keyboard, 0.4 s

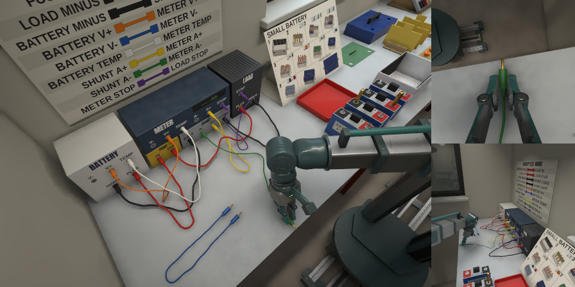R 171 681 239, 19 92 -34, -87 0 -50, 11. Base. Camera 700, -5 80 60, 100 6 0

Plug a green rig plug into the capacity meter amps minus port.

> a4 r49 w5 e14 l1 x11
